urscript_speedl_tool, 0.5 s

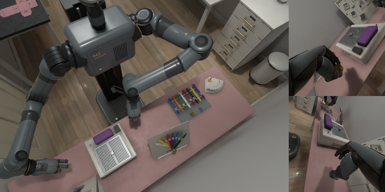R -416 929 -2, 1 100 0, 100 -1 -3, 52, tips 17 12 124, 27 81 125, 6 81 125, -13 40 66. L -42 883 247, 0 100 0, -19 0 98, 18, tips 16 -26 123, 25 -62 125, 6 -60 125, -14 -43 56. Base. Camera 1043, 3 92 38, 100 -3 0

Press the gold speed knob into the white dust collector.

speedl(in_tool([0.000, 0.000, 0.000, 0.00, 0.00, 0.00]), a=5) # right
rq_move(117) # right
set_thumb([0.000, 0.000, 0.000]) # right
set_index([0.000, 0.000, 0.000]) # right
set_middle([0.000, 0.000, 0.000]) # right
set_ring([0.000, 0.000, 0.000]) # right
speedl(in_tool([0.176, -0.075, -0.012, 0.00, 0.00, 0.00]), a=5) # left
rq_move(245) # left
set_thumb([-0.001, 0.010, 0.005]) # left
set_index([0.000, -0.006, 0.002]) # left
set_middle([0.000, -0.005, 0.003]) # left
set_ring([0.000, 0.000, 0.000]) # left
set_base([0.000, 0.000, 0.000])
